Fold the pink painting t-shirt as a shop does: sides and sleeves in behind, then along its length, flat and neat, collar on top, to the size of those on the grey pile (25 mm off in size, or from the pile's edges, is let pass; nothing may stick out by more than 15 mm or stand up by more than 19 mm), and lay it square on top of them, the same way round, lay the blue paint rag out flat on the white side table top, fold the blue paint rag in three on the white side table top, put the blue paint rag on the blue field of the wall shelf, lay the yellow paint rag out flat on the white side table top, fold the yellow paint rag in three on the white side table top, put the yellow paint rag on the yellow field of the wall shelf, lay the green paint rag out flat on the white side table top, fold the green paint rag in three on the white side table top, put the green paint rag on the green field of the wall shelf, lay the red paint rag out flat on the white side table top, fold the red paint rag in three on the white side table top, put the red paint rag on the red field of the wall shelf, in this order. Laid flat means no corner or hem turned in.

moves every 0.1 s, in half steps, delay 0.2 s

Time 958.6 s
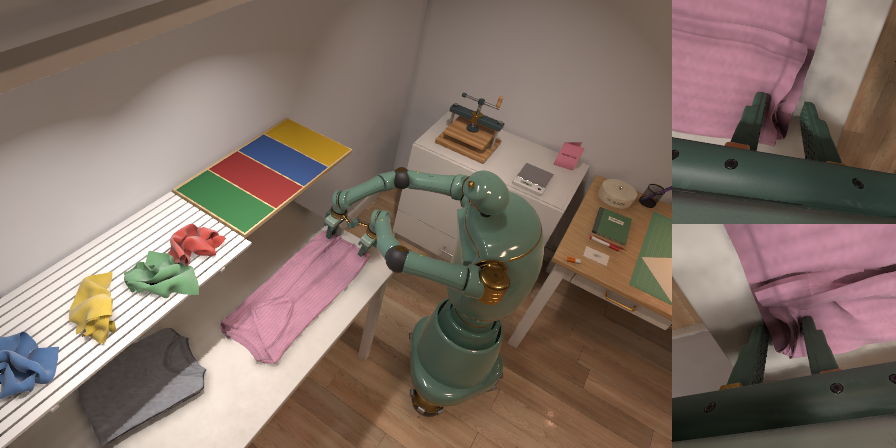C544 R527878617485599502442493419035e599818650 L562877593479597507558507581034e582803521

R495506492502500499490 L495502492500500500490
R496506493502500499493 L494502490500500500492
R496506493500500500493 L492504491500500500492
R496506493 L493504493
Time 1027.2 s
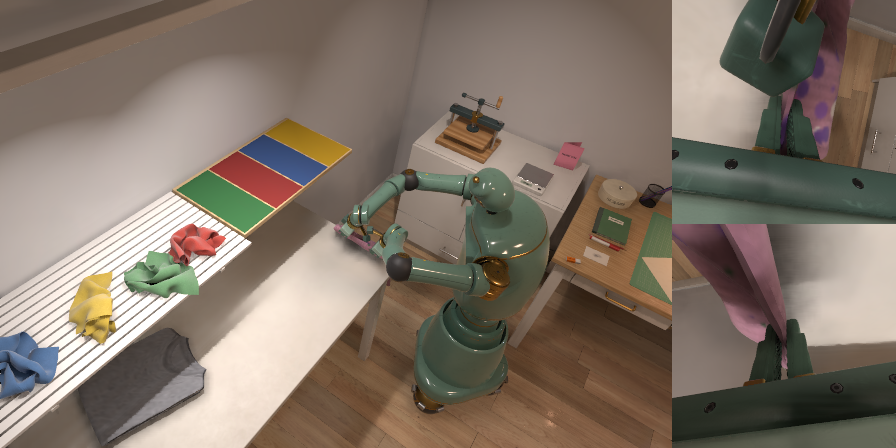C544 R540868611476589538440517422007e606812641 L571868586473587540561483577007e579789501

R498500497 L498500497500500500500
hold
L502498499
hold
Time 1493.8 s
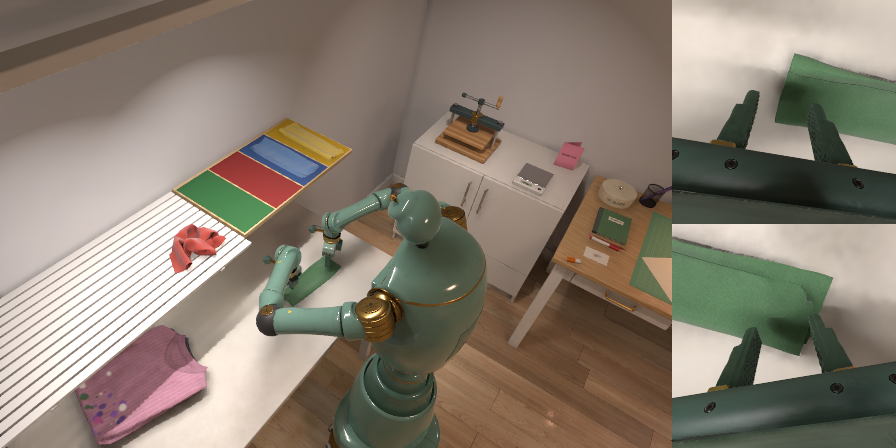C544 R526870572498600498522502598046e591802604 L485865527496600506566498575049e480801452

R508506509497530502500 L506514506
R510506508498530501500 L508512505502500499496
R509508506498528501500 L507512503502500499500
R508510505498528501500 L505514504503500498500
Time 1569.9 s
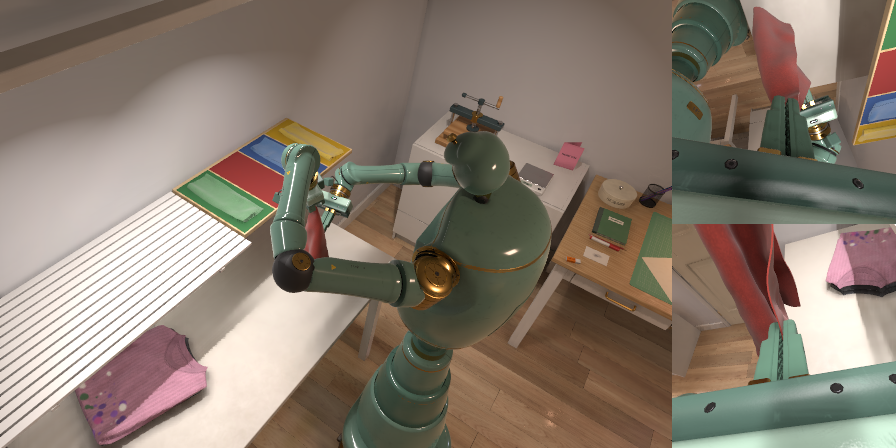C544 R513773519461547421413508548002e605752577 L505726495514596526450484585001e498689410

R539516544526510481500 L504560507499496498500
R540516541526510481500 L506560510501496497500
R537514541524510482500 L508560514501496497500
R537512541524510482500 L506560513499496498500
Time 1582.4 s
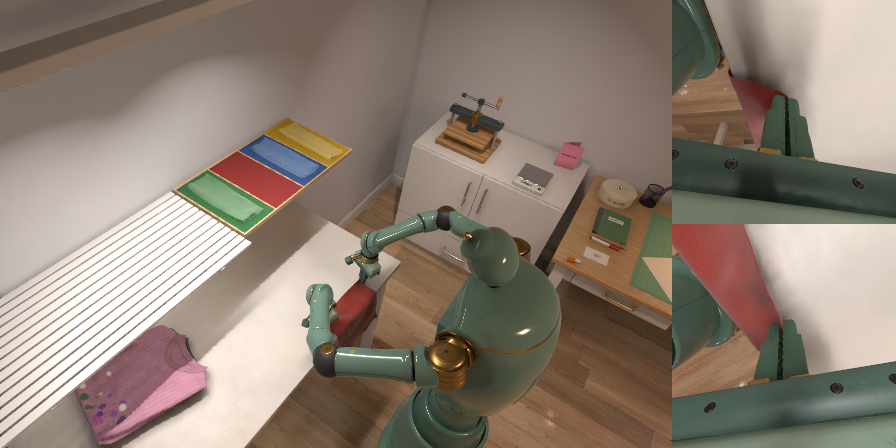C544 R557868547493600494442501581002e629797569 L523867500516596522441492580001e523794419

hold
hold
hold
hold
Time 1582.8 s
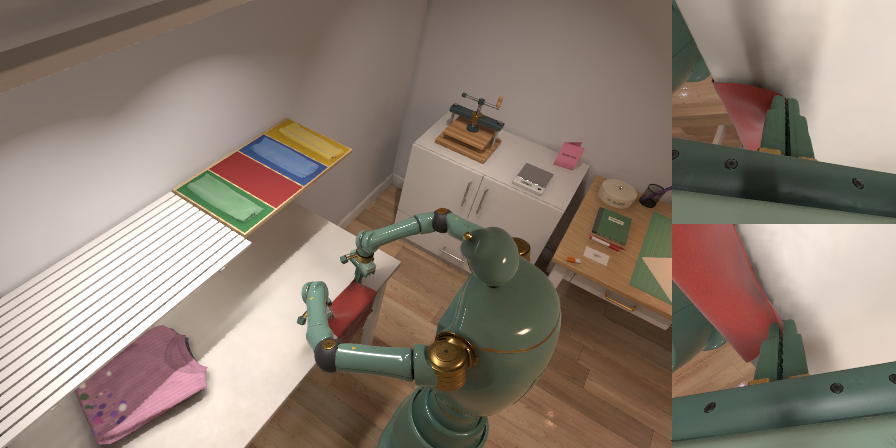C544 R554870549493600495443500582002e627798567 L521869502516596521441492580001e524795422

hold
hold
hold
hold
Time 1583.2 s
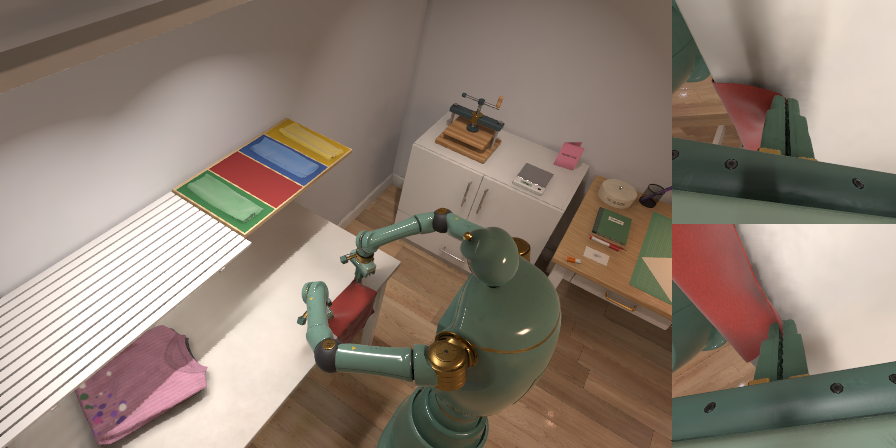C544 R555870549493600495443500582002e627798567 L521869502516596521441492580001e524795422

B502500500
B505500500
B507500500
B509500500
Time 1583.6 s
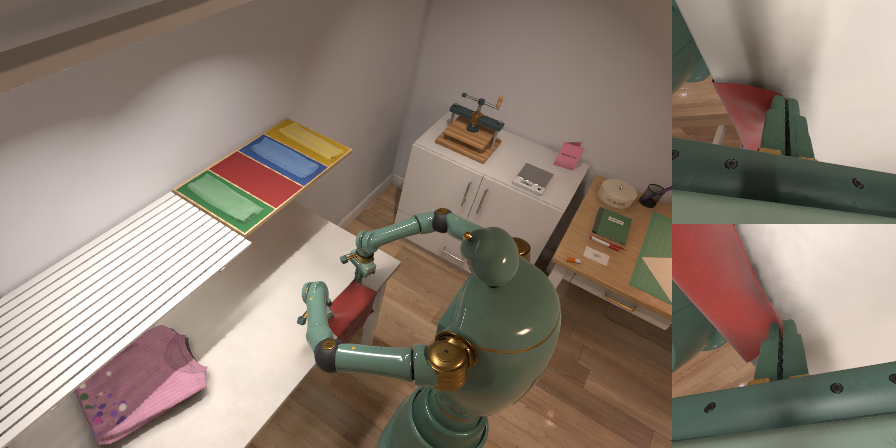C544 R554869549493600495443500582002e627798567 L520869502516596521441492580001e524795422

B511500500
B513500500
B515500500
B517500500
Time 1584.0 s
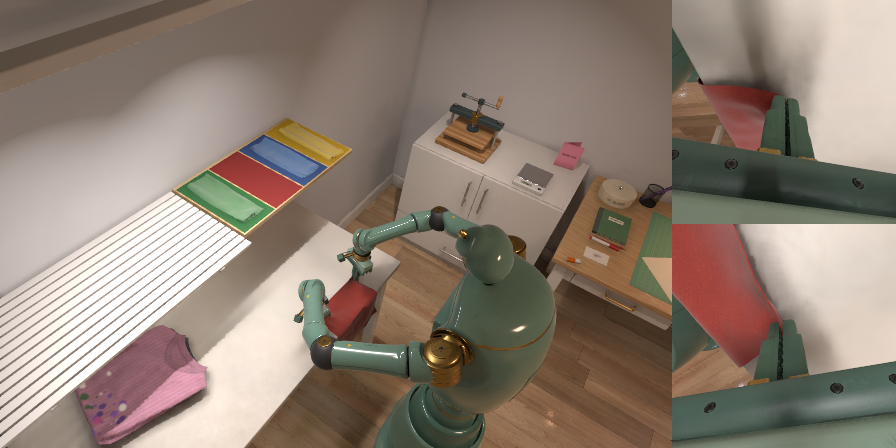C544 R551870551493600495443500582002e622798570 L517869505516596521441492580001e519795425

B518500500
B519500500
B521500500
B522499500
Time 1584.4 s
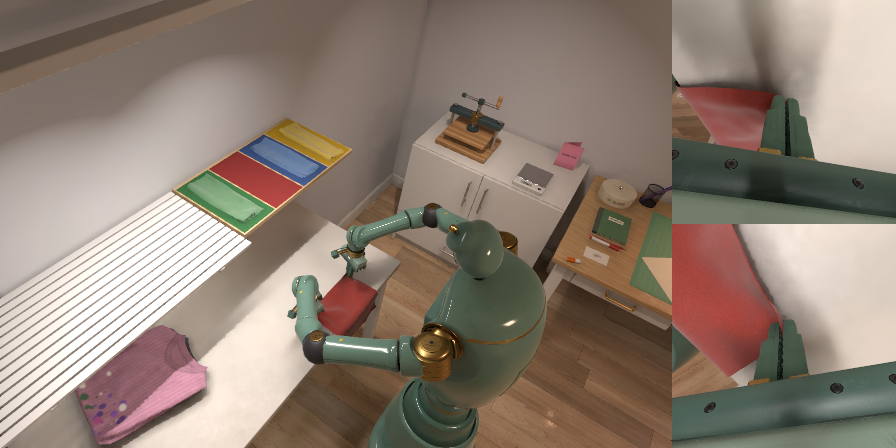C544 R544870556493600495443500582002e616798575 L510869509516596521441492580001e513795430

B522499500
B523500500
B524500500
B524500500
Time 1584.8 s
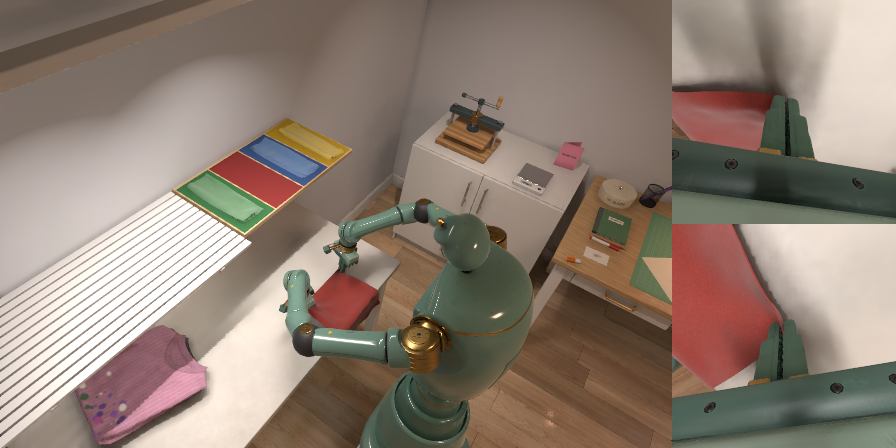C544 R537870562493600495443500582002e608798581 L503869515516597521441492580001e505795436

B524500500
B524500500
B524500500
B523500500
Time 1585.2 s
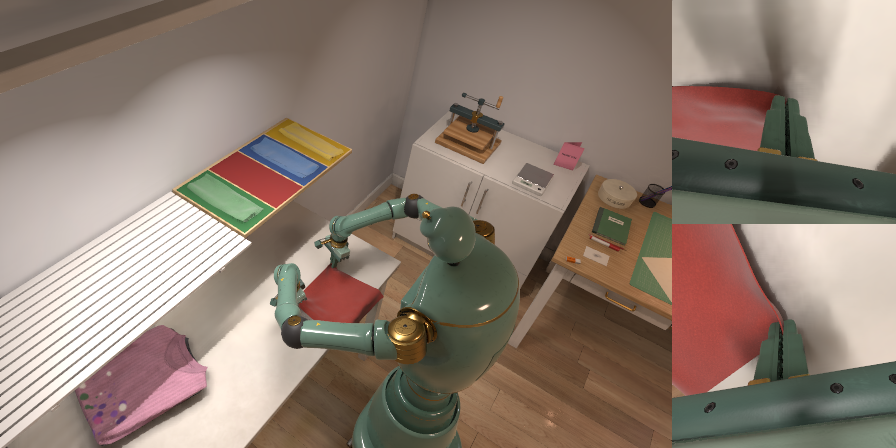C544 R528870568493600495443500582002e599798587 L494869521516596521441492580001e496795442

B521500500
B521500500
B519500500
B518499500
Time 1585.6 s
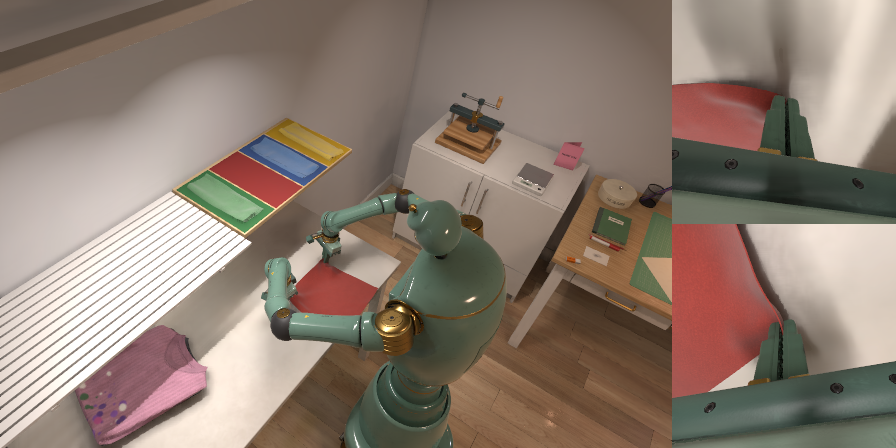C544 R521870573493600495443500582002e593798591 L487869526516596521441492580001e490795446

B517499501
B515500501
B513500500
B511500500
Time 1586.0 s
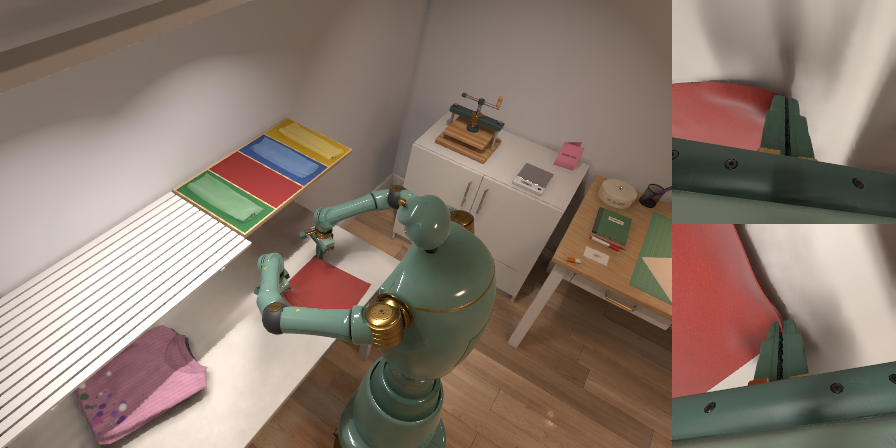C544 R515870578493600495443500582002e587798596 L481869531516597521441492580001e484795451

B509500500
B507500500
B505500500
hold
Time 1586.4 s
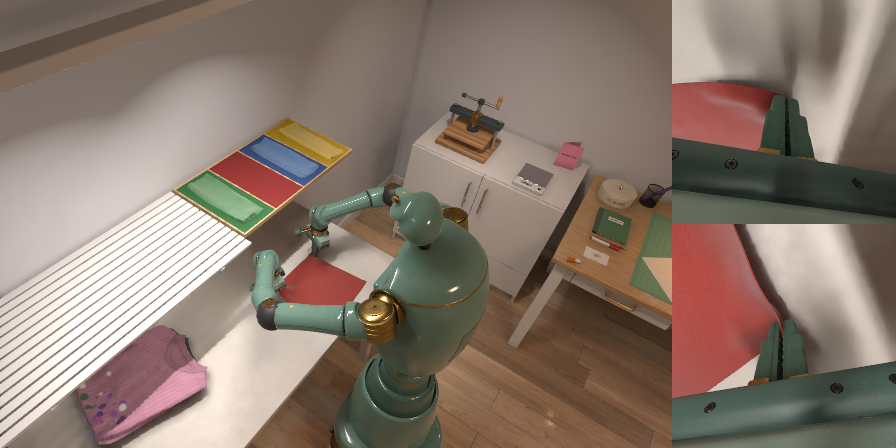C544 R510870581493600495443500582002e582798600 L476869534516597521441492580001e479795454

hold
hold
hold
hold
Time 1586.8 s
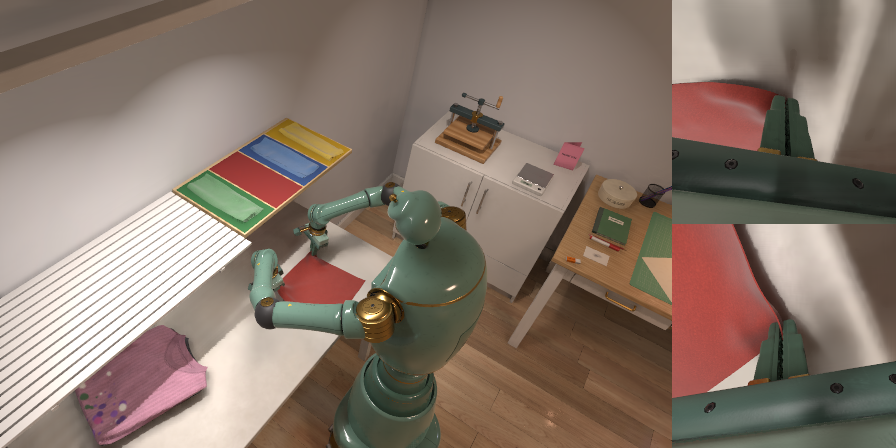C544 R509870581493600495443500582002e582798600 L475869534516596521441492580001e479795455

R497510507 L498508501
R495522515 L498518504
R493526516 L498524504
R493524516500500500514 L495524503500500500514
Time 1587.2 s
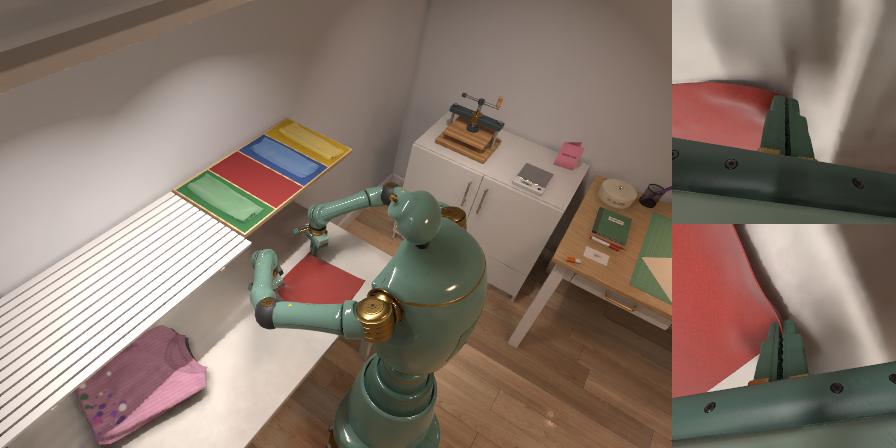C544 R509870582493600495443500582002e581799600 L475869535516597521441492580001e479796455

R491518515500500500512 L489518502500500500513
R486510518501500502517 L482510502500500500507
R482506521 L473504503
R480502524 L467502504
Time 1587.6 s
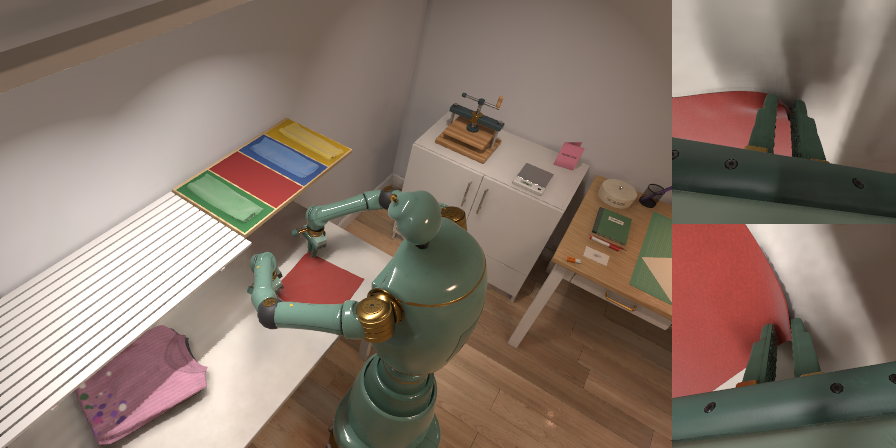C544 R507876586493600495443500582015e579802597 L473875535516596521441493580014e481799458

R476500526 L464500503
R476494529500500500511 L464496503501500502511
R484476519 L477476500
R496460509501502502522 L490458499501502502522
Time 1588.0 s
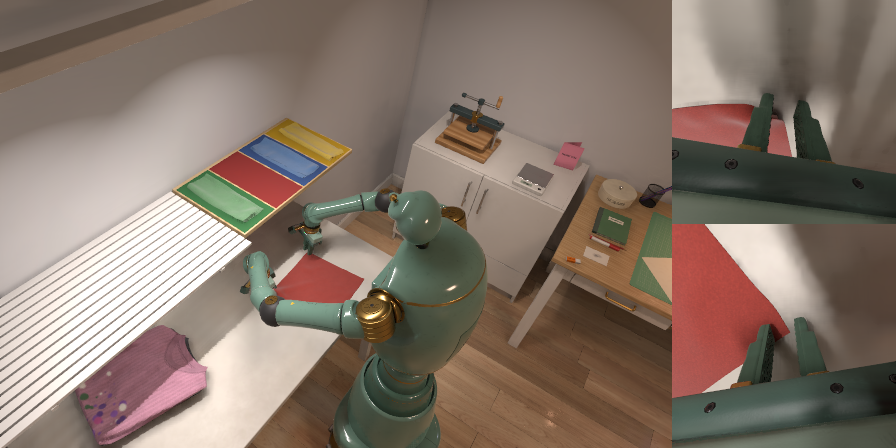C544 R502877592493600495443500582033e575802593 L466875536516596521441493580033e482800461

R511460503501512502500 L498466497500514504500
R522470498500524500500 L505484497501526506500
R527478497500528500500 L504494495501532506500
R526478496498528501500 L504494495500532507500
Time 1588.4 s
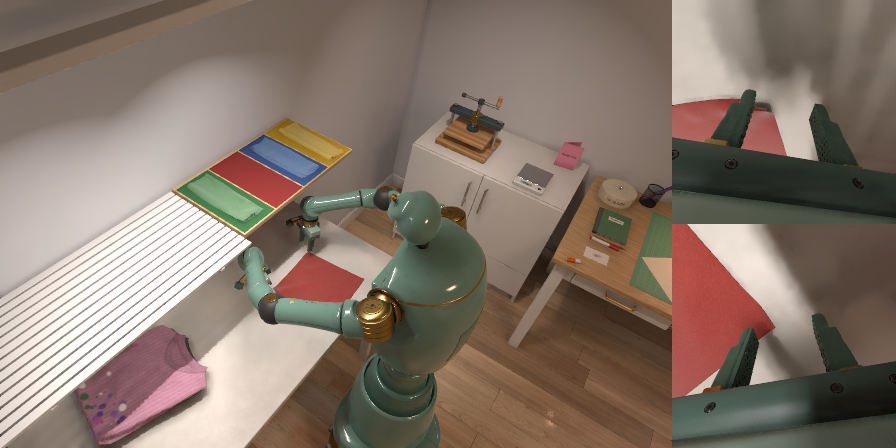C544 R501870593492600495446500584055e576799595 L464869536516597521445491583055e481797460

R526476496498530501500 L504494495500532507500
R527476497498528501500 L504494495501532506500
R527476497498528501500 L504494495501534506500
R526478496500526500500 L504494495501534509500
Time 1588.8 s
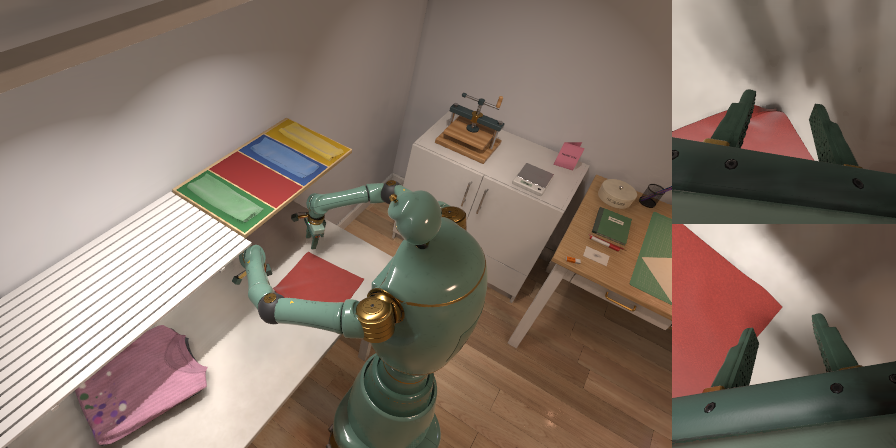C544 R508865593490599497468500595055e584795602 L464868535515597517470488595055e481797460

R517488497500516500500 L506494494501532509500
L505494492501532506500
L501494494501532506500
L502494496501532506500
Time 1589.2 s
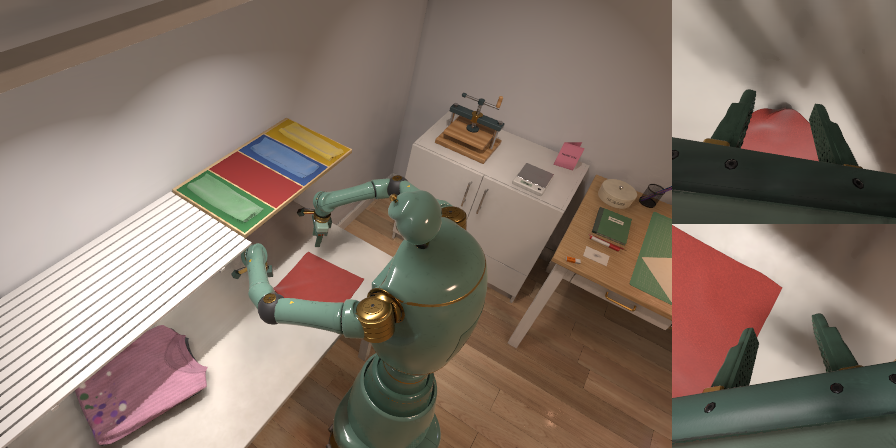C544 R512861592489599499483499599055e588793605 L465867534514598515492486599055e480796459

L504494495501532506500
L504494495500532507500
L504494495500532507500
L504494495501534506500
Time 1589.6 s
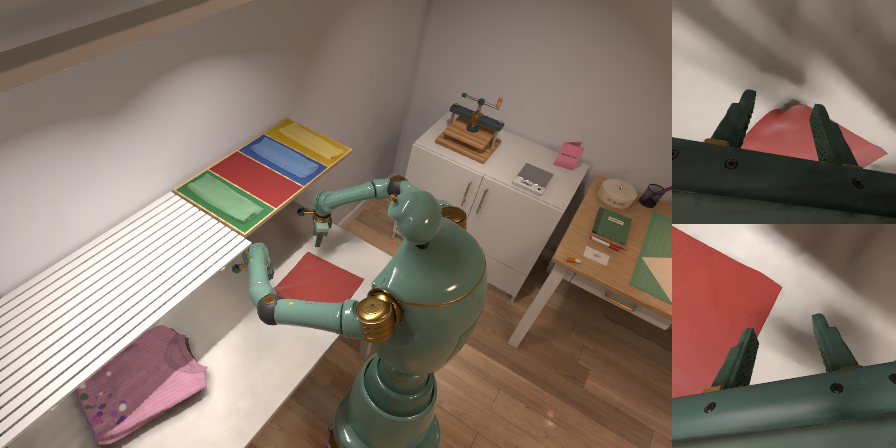C544 R512861592489599498483500599055e588793605 L466866533512598513517485597055e480796459

L503494493501532506500e497492495
L503494493503532508500
L504494495503532508500
L504494495500532507500
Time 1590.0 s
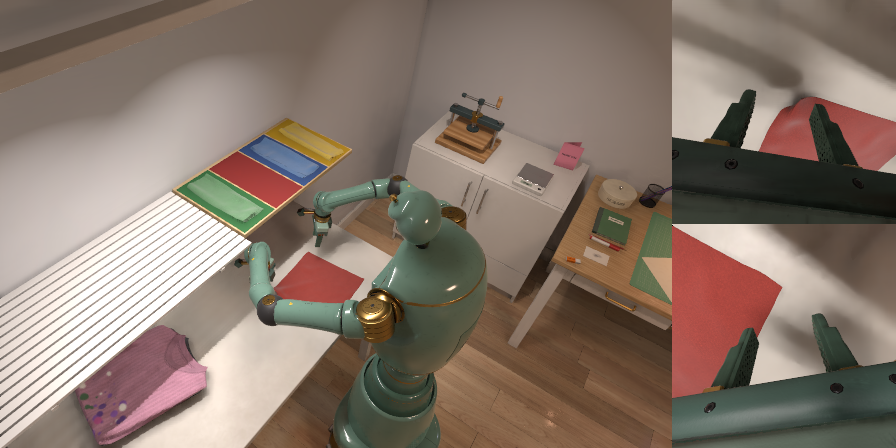C544 R512861592489599498483500599055e588793605 L466865532510599510542486590055e480796458

L502494496500532507500
L502494496501534506500
L503494493501534506500
L503494493500532507500
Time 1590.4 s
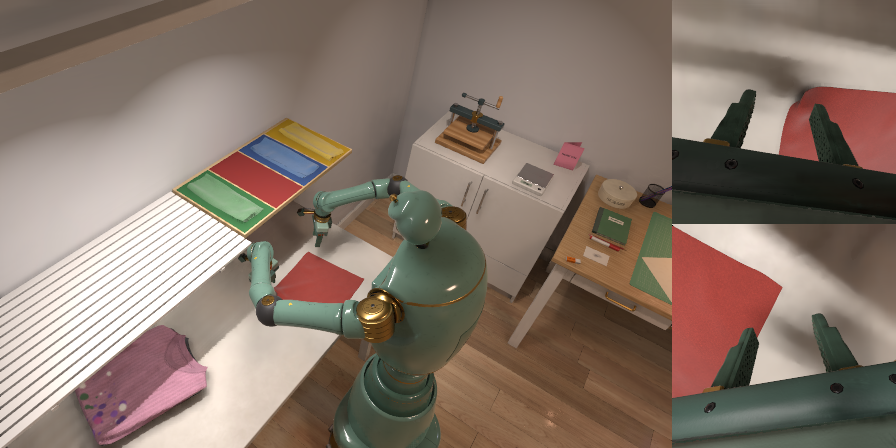C544 R512861592489599498483500599055e588793605 L467864531507599509563489576055e479795457

L504494495501532509500
L504494495503532508500
L504494495501532506500
L502494496501532506500
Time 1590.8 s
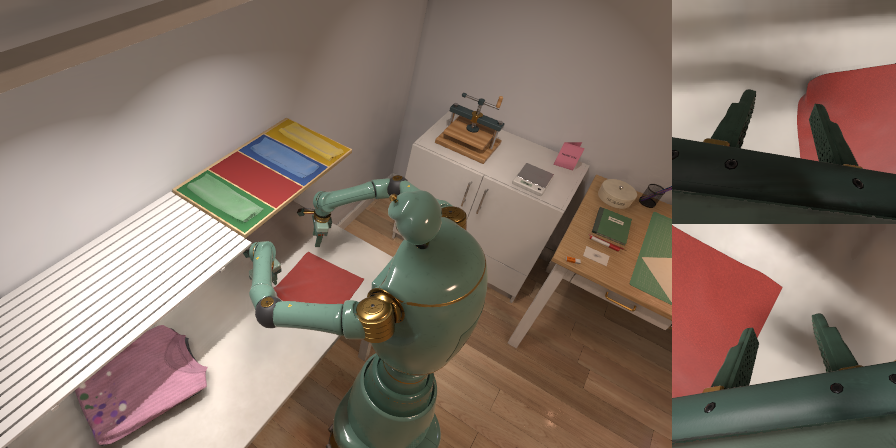C544 R512861592489599498483500599055e588793605 L467863530503600509581492558055e479795455

L504494495501532506500
L504494495500532507500
L504494495500534507500
L502494496501530506500
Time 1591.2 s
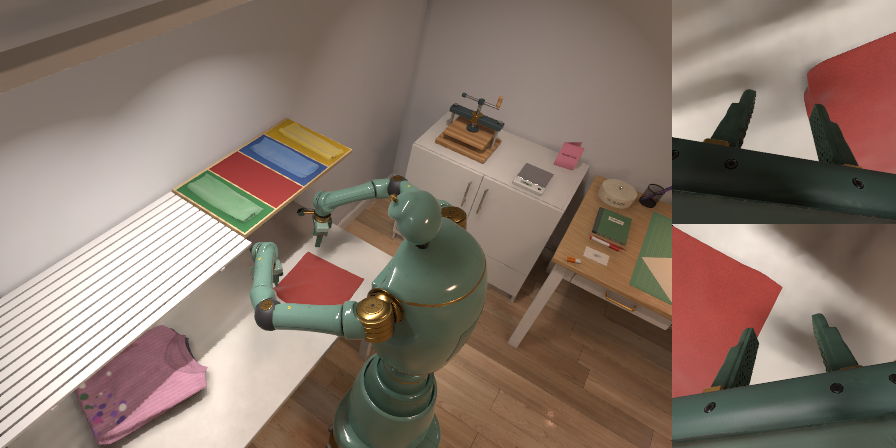C544 R512861592489599498483500599055e588793605 L468862529501600510593496536055e479795453

L503496498502518503500
L502498499
hold
hold
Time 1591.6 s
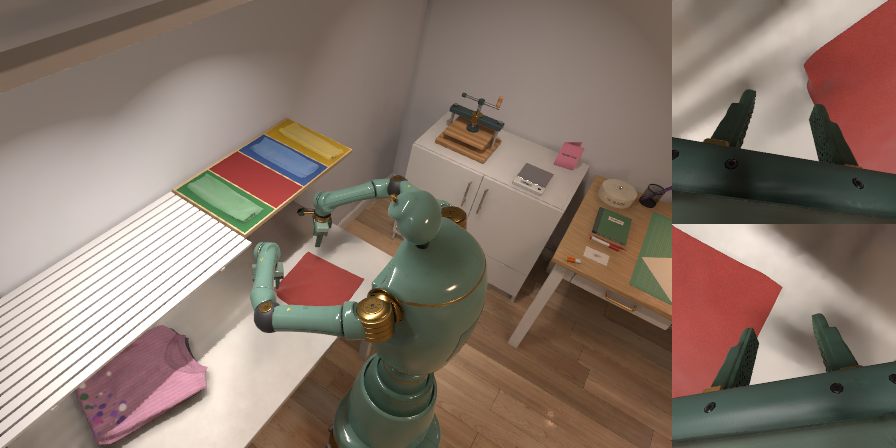C544 R512861592489599498483500599055e588793605 L468861528498599510599500516055e478795452

hold
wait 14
L510504505498500501493
L522510512496500500476
L537520522493500500500
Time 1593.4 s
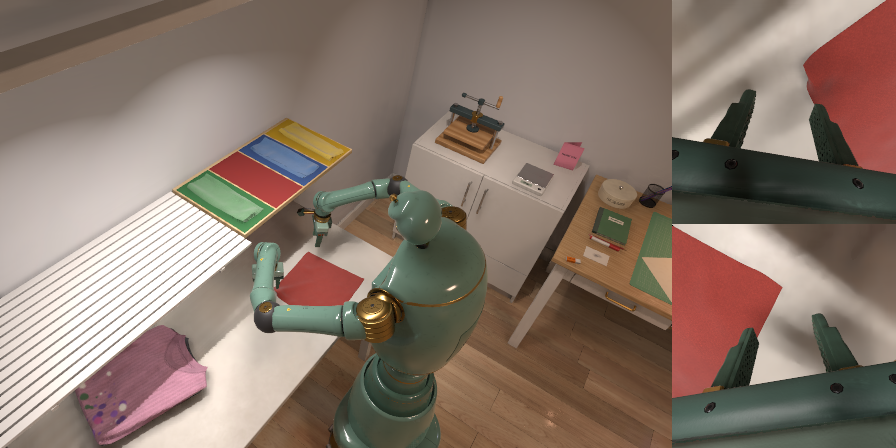C544 R512861592489599498483500599055e588793605 L468861528498599510599500516051e478795452

L547530530491500501484
L549534533491500501500
L543536532490500499494
L532538525493500500500
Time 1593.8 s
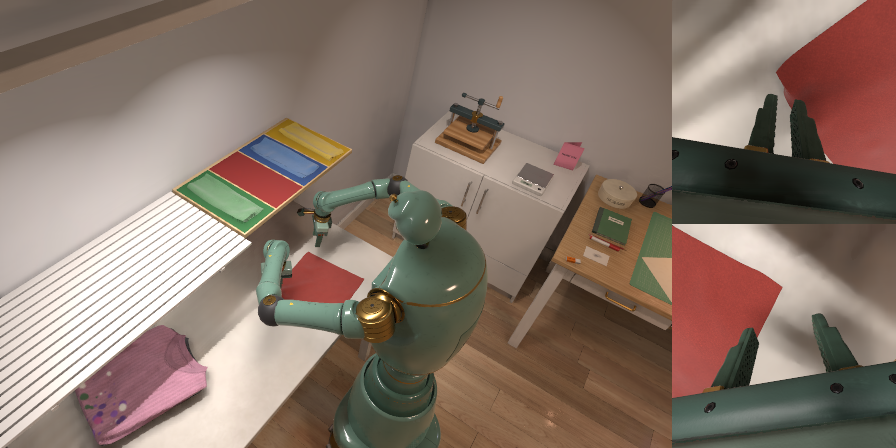C544 R512861592489599498483500599055e588793605 L477866534498600505599501516015e481797459

L522540517496500500500
L511536507
L500528500500500500511
L492514498
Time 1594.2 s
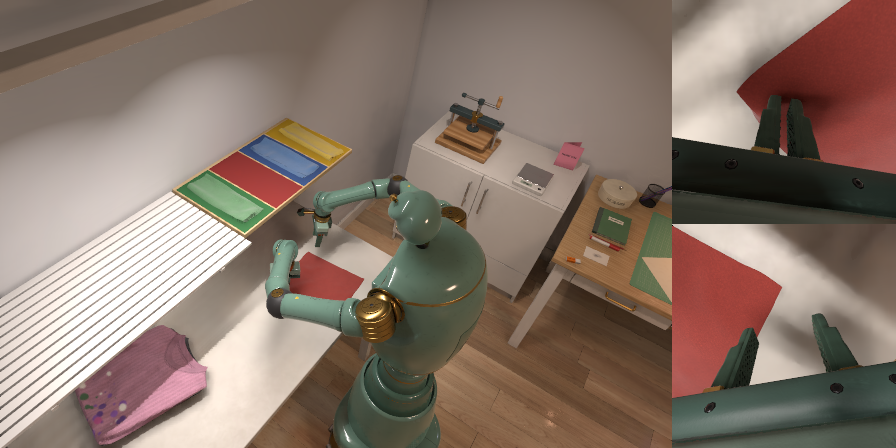C544 R512861592489599498483500599055e588793605 L483876539499600499599502516008e486803469

L487502498501500502514
L487500498
L486500497500500500512
L488500496
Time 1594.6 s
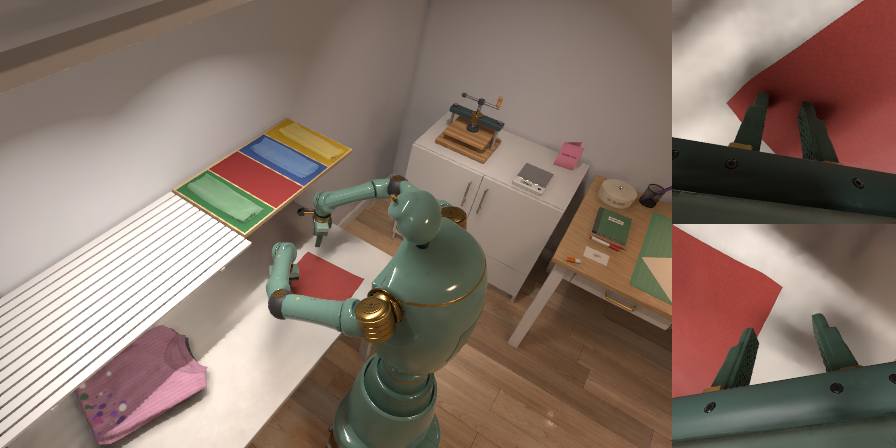C544 R512861592489599498483500599055e588793605 L481878538498600500599502516031e487804469

L488500496500500500511
L488498496
L489498497501500502512
L487498498
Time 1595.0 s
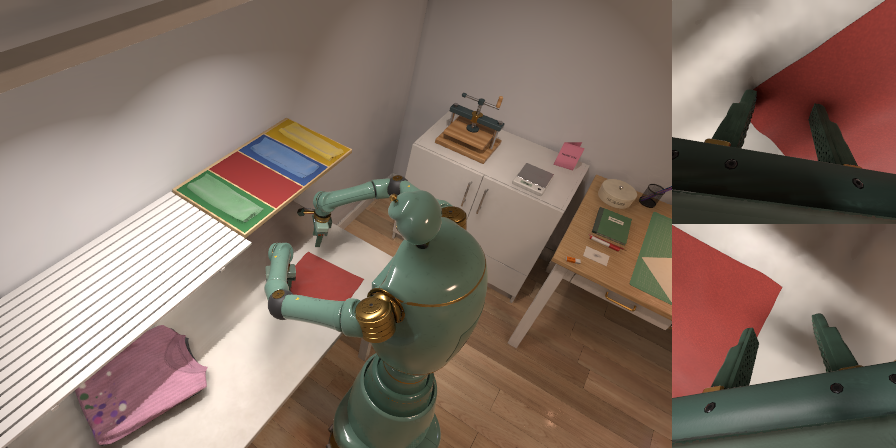C544 R512861592489599498483500599055e588793605 L478878538499600499599501516054e487804469

L487494498
L493474500
L496454498500500500489
L488446481507500500500
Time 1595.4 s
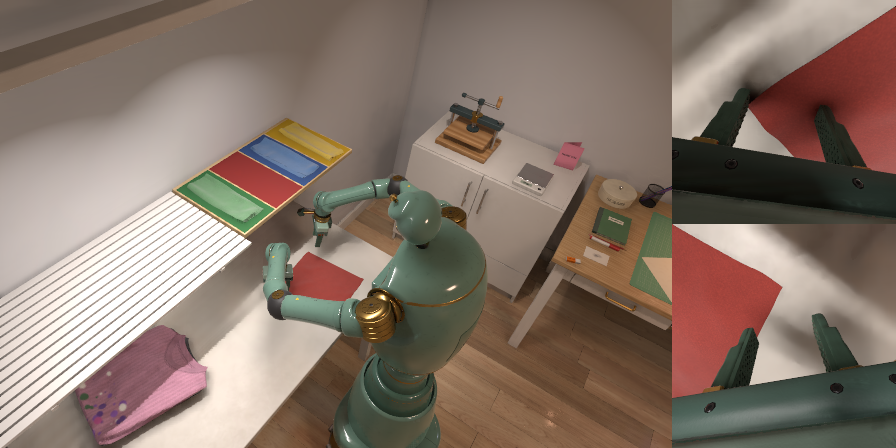C544 R512862592489599498483500599055e588793605 L475875537498600500599502516066e486802468

L477452467513500499500
L484472475511500498500
hold
L502498499
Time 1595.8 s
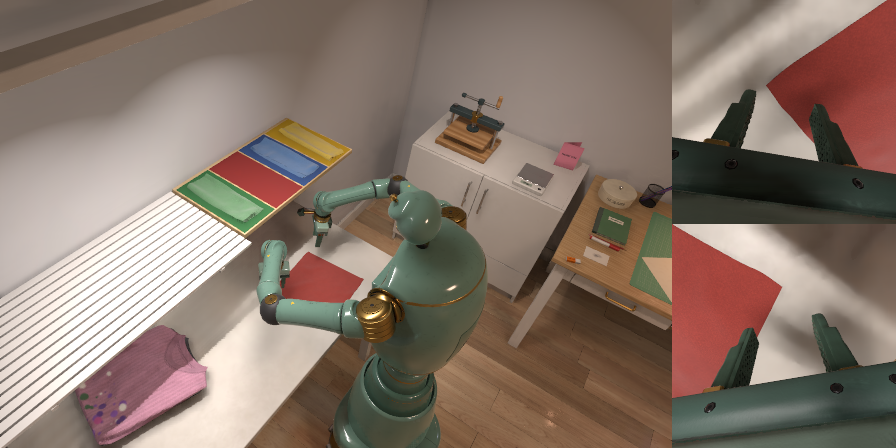C544 R512861592489599498483500599055e588793605 L472866533498600506599501516055e482799461

hold
hold
hold
hold
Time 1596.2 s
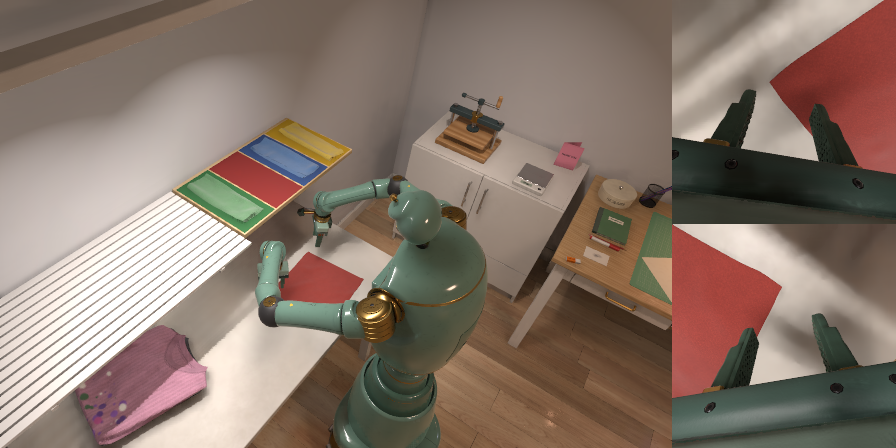C544 R512861592489599498483500599055e588793605 L472866533499600507599500516055e481798458

hold
hold
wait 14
R493520493498498497500 L499512503499498498503
R483542484499494494503 L498526504498494497500
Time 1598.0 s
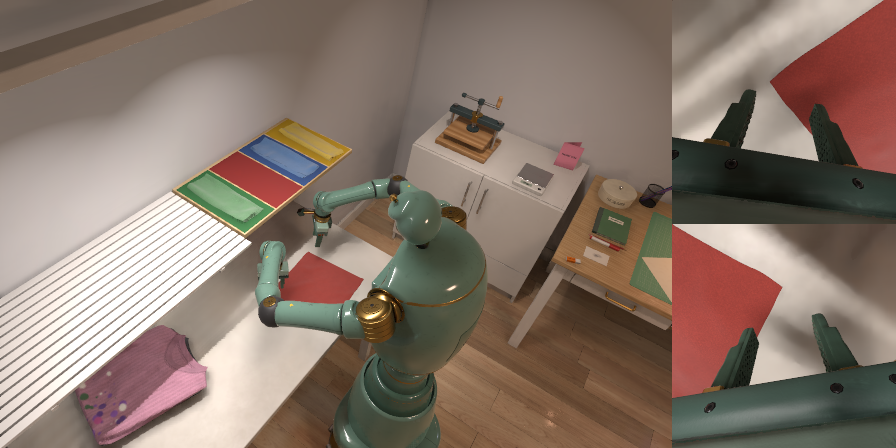C544 R512861592489599498483500599055e588793605 L472866533499600507599500516055e481798458

R478554480499492494500 L499534506498492497500
R479554482500492496495 L499534506498492497495
R486554485500494496500 L499538503497494499500e512512519
R491548489501496497500 L499538503497496499500
